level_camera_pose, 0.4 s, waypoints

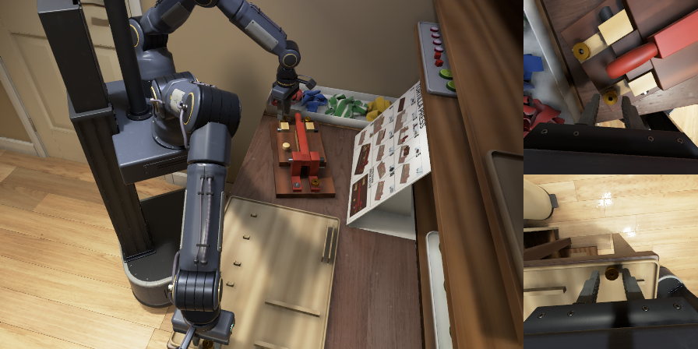R -87 802 313, 0 100 0, -97 0 24, 36. L 104 765 1092, 1 100 0, -53 1 -85, 36. Base. Camera 1601, 2 70 71, 100 -3 0
R478700328500600500403500524036 L526691523501600500447501415036 B500500500

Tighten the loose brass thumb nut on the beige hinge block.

R478704329500600500403500524036 L526691523501600500447501416036
